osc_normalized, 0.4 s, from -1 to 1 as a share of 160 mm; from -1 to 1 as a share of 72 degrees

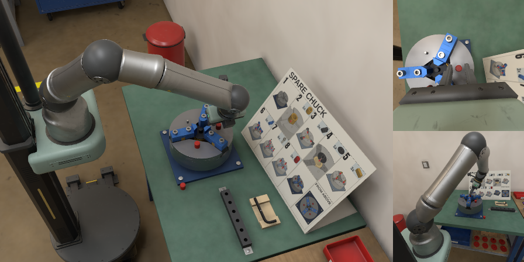R 504 -183 139, 1 43 -90, 100 -1 0, 29. Base. Camera 155 -967 1140, 21 59 -78, 95 -31 1

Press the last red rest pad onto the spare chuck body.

[-0.217, -0.169, 0.323, -0.080, 0.002, 0.006, 0.48, 0.000, 0.000, 0.000]
